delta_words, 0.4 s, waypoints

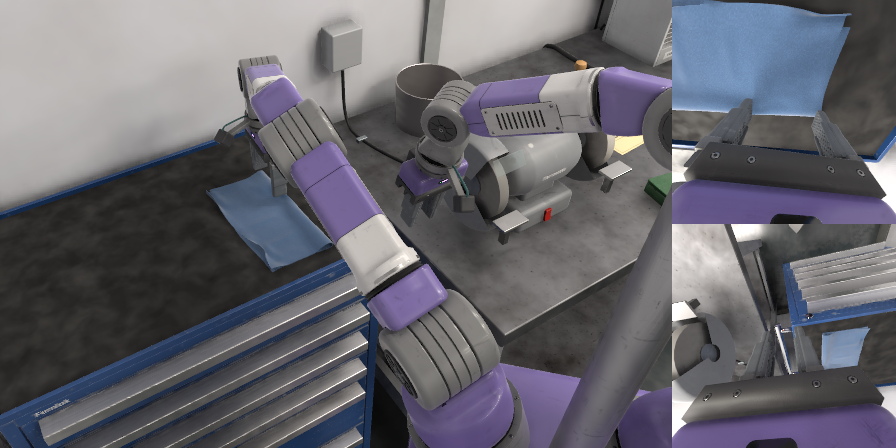R 133 712 771, -11 98 18, -85 0 -53, 30. L -134 811 986, 0 100 0, -47 0 88, 84. Camera 1808, 0 69 72, 100 0 0

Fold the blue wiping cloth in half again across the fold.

R right 0 L right 23 up 26 near 60 tipaway 1 ccw 2 close 29
